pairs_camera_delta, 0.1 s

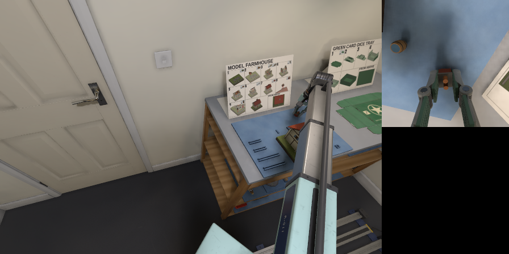R 626 -82 981, 0 64 77, -64 -59 49, 20. Base. Camera 1590, 0 -64 -77

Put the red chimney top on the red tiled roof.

position x=+0 y=-3 z=-4 grip=-7 | base forward=+0 left=+0 turn_left=+0.0
